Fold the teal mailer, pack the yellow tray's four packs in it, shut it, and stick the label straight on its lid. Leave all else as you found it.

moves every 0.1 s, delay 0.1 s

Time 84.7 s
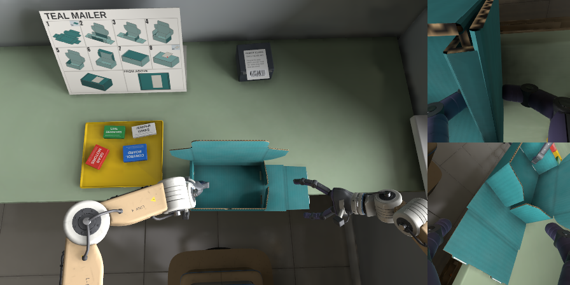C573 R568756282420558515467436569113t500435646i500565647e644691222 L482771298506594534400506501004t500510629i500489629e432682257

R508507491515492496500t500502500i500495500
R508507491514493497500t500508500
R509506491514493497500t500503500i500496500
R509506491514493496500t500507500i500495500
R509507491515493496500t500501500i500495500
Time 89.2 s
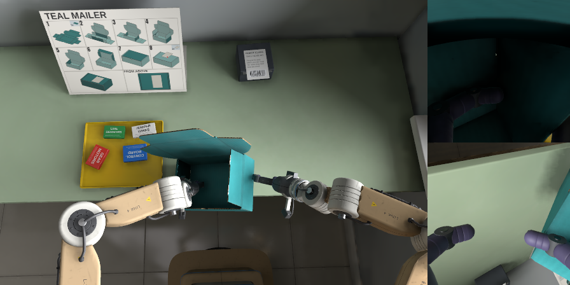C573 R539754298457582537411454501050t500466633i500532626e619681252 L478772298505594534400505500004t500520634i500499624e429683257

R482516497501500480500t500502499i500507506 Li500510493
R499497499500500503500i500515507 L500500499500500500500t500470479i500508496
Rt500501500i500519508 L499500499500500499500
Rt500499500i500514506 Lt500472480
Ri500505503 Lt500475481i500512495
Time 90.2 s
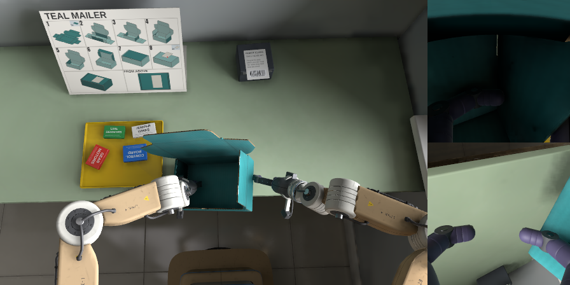C573 R541755298457582537411454501048t500467631i500531632e619682252 L477772298504594534400505500003t500518634i500498621e429682257

R512498496498500508500t500499501i500508504 L502499498504502505500
R513497495498500508500 L500499498506503508500
R511496495498500508500t500499502i500504503 L500499499507503510500
R511495494498500508500t500499501i500502502 L499499499507503511500t500477482i500513497
R510495494499500507500t500498502 L499499499507503510500
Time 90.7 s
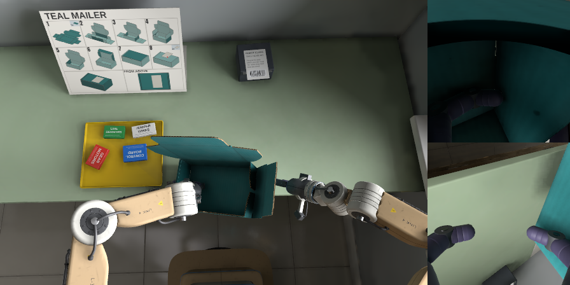C573 R547754296445577534419441503057t500466634i500540637e629685243 L478771298494591541400492504003t500516634i500496620e436682258

R508495494499500506500i500500501 L499500499508503511500
R507495495499500506500t500498502i500500501 L499500499508503511500e527502498
R506495495499500505500i500500501 L499500499507503510500e528497497
R505496496499500504500t500499501i500499500 L498501499507503510500
R503496496499500503500 L497501499507502509500
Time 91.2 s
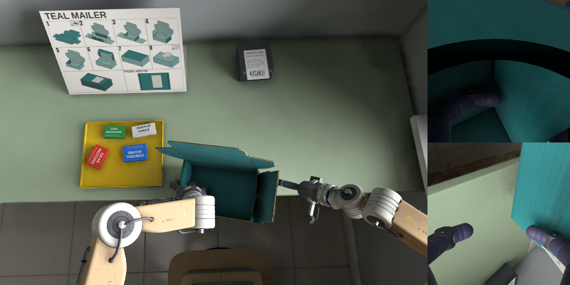C573 R552752294438571533425433504059t500463636i500539638e635687236 L479771298482584551403476507003t500515634i500496620e448681257

R501497497499500502500 L497501500505502507500
R500498498i500499499 L497501500
hold
hold
R497488496503505499500
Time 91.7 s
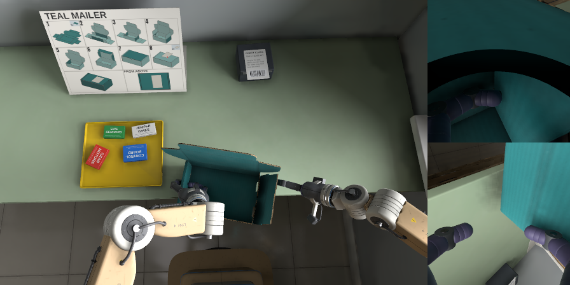C573 R553752293436570532428431505057t500463636i500537637e637687235 L479771298476580555406467507003t500515634i500495620e454682256

R493478493506508497500t500499502i500502502
R485476495504507495500
R477482500501503494500e482485523
R472487503499501492500
R472491504498501491500
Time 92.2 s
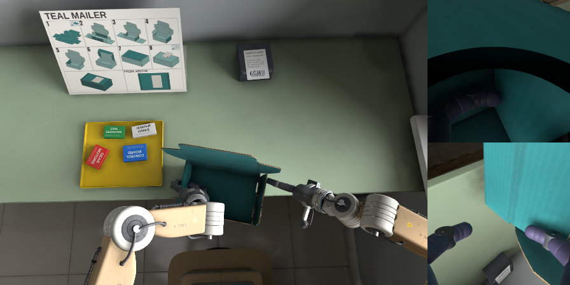C573 R546743292444572540424436508060t500462638i500538639e635683238 L479771298476580555406467507003t500515634i500495620e454682256

R475495503498501490500
R479498503499501490500
R486499501
Ri500503500
Ri500505501
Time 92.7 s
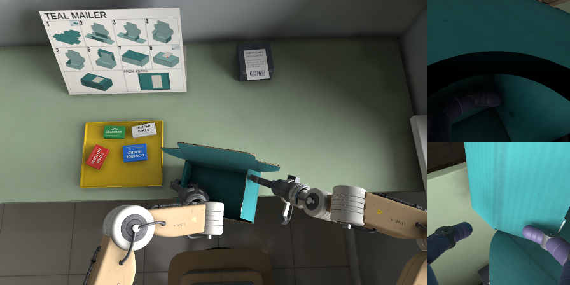C573 R537742294455580540416447511056t500462638i500535638e620676251 L478771298476580555406467507003t500515634i500495620e455682256

hold
Ri500506501
R496502499500500498500t500501498i500504499
R489510500502502496500
R485518501503504494500t500502498i500502500
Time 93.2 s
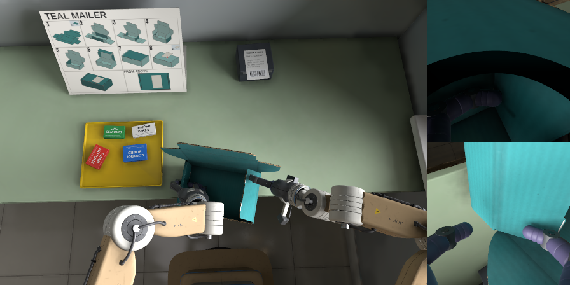C573 R536743294457581540415449511055t500463637i500535637e618676252 L478771298476580555406466507003t500515634i500496620e454682256

R485523503501504493500t500505499i500496499
R488526504499503491500t500509498i500488498 L499498499501501499500
R492527504499503489500t500514496i500478493e465504516 L499498499499501497500
R495523503499502487500t500512495i500481493 L500498499497501495500
R496515501499501487500t500508497i500488496 L501498498495502493500i500516495
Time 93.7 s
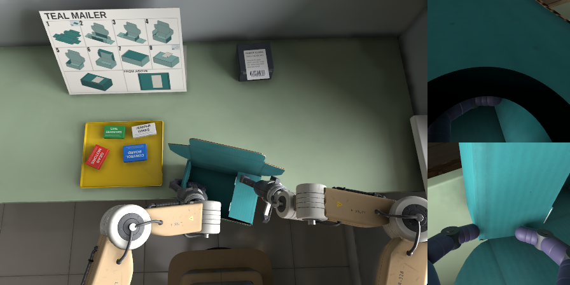C573 R531756297472586543409462516033t500472634i500522633e603679259 L478772298478581554405469508003t500516635i500496621e453682256

R496510500499501488500t500504498i500497499 L502498498494502491500
R496509500499501488500t500501499i500505501 L502499498493502490500
R496509500499500488500t500500499i500509501 L502499498493503490500i500516493
R498510499499500488500t500496500i500514501 L503499498492503490500
R500512498500501488500t500499499i500509501e466497502 L503500498492502490500e477497501
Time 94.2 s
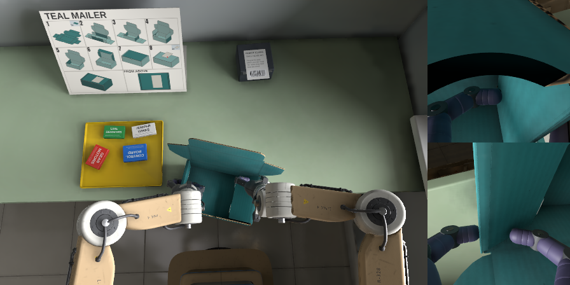C573 R531761297492590542403484517033t500472631i500521630e586677263 L478771298493589545402485514004t500516635i500496623e441680258

R501511498501501490500t500496501i500502501e469496501 L503500498493502490500
R503509499502500491500t500499500i500491498e475498500 L502500498493502490500
R504508498501500493500i500490498 L502501498494502492500
R505507498501500495500t500502500i500492499 L501500499496501494500t500480485i500521483
R506506497501500497500
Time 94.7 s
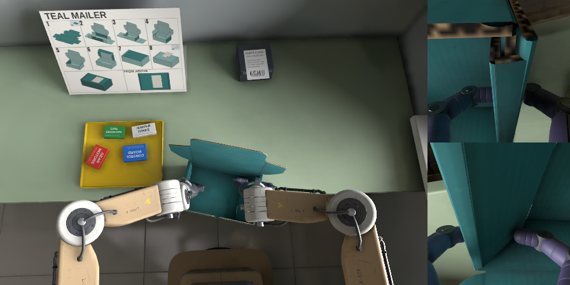C573 R532766297507590543402499518038t500468632i500523629e573676263 L479772297508593535402502518004t500514633i500493627e430679257

R506505497499500497500t500502499i500496500
R505508496495500496500t500502498 Lt500481487i500521483
R504510496491500494500t500504497i500494499
R502511498490501491500t500504499i500505502e474504497 Li500522482
R501507499492501491500i500507502e470499495
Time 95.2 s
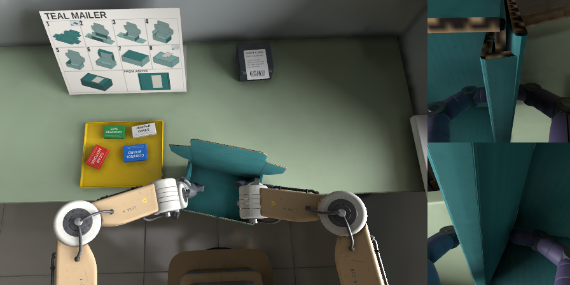C573 R534771296514592536402508518030t500472629i500519629e569679263 L479772297510594534402503519004t500514632i500493627e428679257

R501503499496500494500t500502501i500507502
Ri500504501 Lt500482488i500522481
hold
Rt500506500
Rt500505500i500499500 Lt500482489i500522479
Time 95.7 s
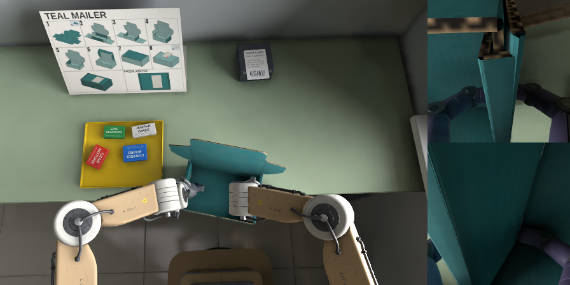C573 R534773296521593531403516517036t500475630i500528631e562678262 L479772297510594534402503519004t500514632i500493626e428679257

hold
Rt500503497i500490496
Rt500509494i500479490
Rt500516490i500471483 Lt500483490
R500499499500500502500i500474485
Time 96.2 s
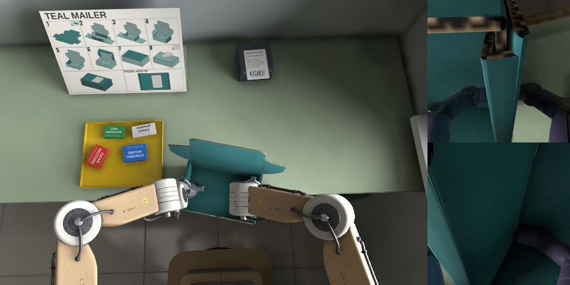C573 R535773296521593531403516517027t500479629i500523630e562678262 L479772297509594534402503519004t500514632i500493626e428679257

R501499499501500506500t500516492i500476486 Li500523477
R500498498502500510500t500516493i500487497 L502499499499500499500
R499498498502500512500t500516493i500491501
R500498498502500512500t500517491i500489499 Lt500483491i500523476
R500498498502500512500t500519488i500485494
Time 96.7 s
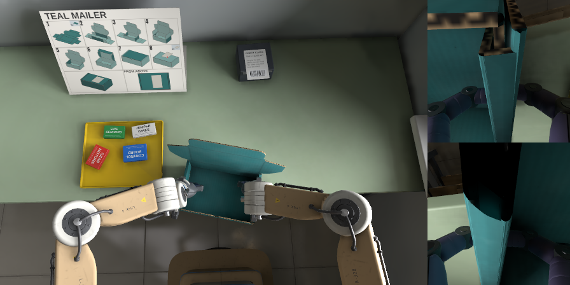C573 R535773296508594533402502518005t500487629i500509626e571678263 L478772297509594533402503518004t500514633i500493626e428679257

R500498498502500512500t500519487i500483491
R500499498502500511500t500519487i500481490
R499499499502500510500t500519486i500480488
R499499499502500509500 Lt500483492i500523474
R499499499501500508500
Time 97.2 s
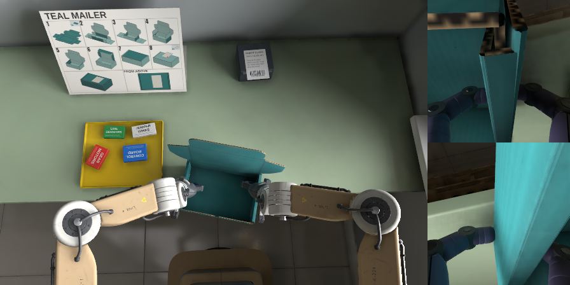C573 R536772296491593536403484517005t500489630i500511629e586678263 L478772297509594533402503518004t500514633i500493626e428679257

hold
R498499499500500500500
R498499499499500494500
R497500499498501490500 Lt500484493i500523473
R497500499498501488500
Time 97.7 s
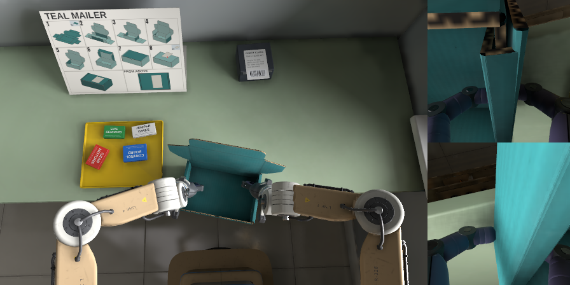C573 R536772296491593536403484517005t500490630i500511629e588679263 L479772297509594533402503518004t500515633i500494626e428679257

R498500498498501490500
R498499498499500495500
hold
R499499499500500500500
hold
hold
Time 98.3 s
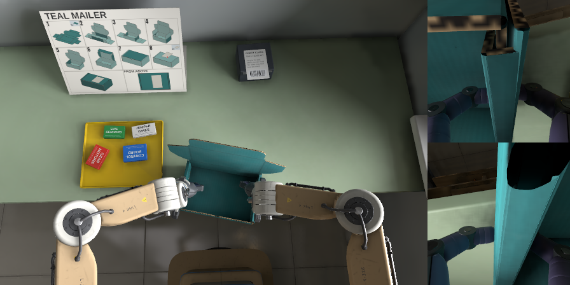C573 R536772296503594534402497517004t500490630i500510629e578678264 L479772297509594533402503518004t500515633i500494625e428679257

B501499500
B507498500
B516495500
R499500500 B525492499
B532490499
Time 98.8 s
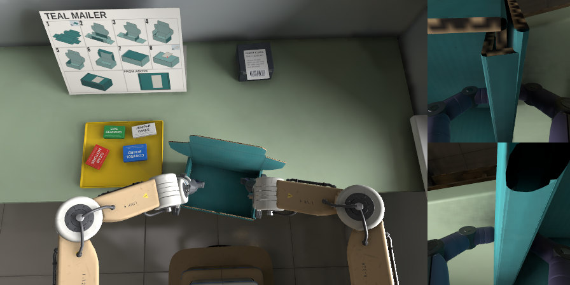C573 R537772299504594534402497518004t500490630i500510629e579678267 L479772300509594533402503518004t500515633i500494625e429679260

B536488499
Rt500518484i500479488 B536488499
B533489499
B529491500
B521493500
